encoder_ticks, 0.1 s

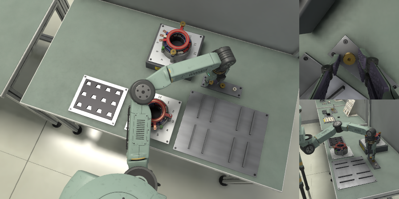R joints -23 110 96 77 69 88 -96, 797 -163 32, 0 0 -100, 69 -72 0, 38. Torso joints 586. Base. Camera 246 -37 1193, 30 11 -95, 33 -94 0
1781,3301,3144,2927,2832,3055,954,38,586,0,0,2048

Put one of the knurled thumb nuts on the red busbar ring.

1781,3301,3144,2927,2832,3055,954,19,586,0,0,2048
